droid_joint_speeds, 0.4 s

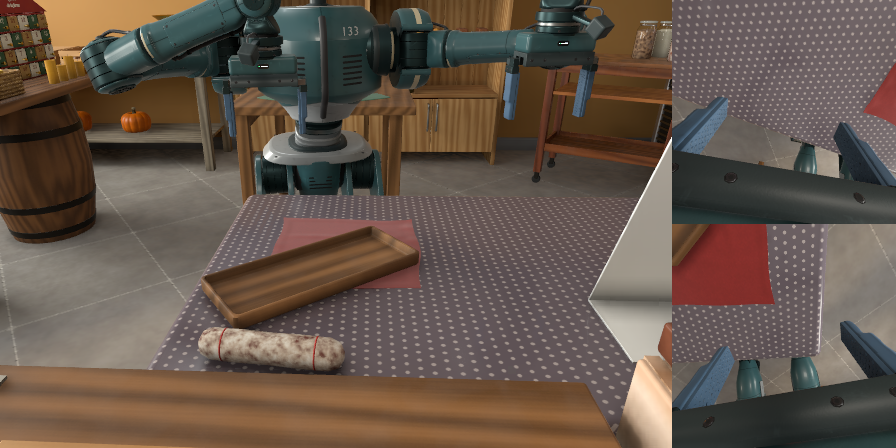R joints 91 35 -69 110 -81 110 -103, 398 -123 175, 0 0 -100, 0 -100 0, 110. L joints 94 53 -68 85 91 -115 33, 490 335 207, 0 0 -100, 0 -100 0, 110. Torso joints 230. Base. Camera 1287 -99 386, -91 10 -41, 11 99 -1

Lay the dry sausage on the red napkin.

[0.00, 0.01, 0.00, 0.00, 0.00, 0.00, 0.00, 0.00, 0.00, 0.00, 0.00, 0.00, 0.00, 0.00, 0.01, 0.00, 0.000, 0.027, 0.082, 0.181]
